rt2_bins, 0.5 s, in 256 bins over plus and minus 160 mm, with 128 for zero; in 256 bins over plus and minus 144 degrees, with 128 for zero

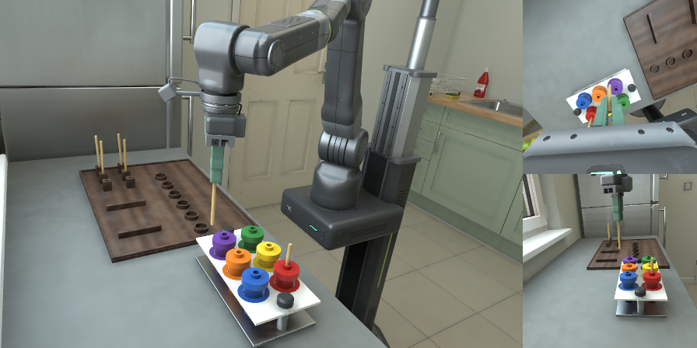R 560 208 241, 0 -1 -100, -36 -93 1, 6. Base. Camera 836 800 523, -49 -78 -39, -86 50 9

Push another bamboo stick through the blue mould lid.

0 109 209 127 128 128 128 255 128 128 128
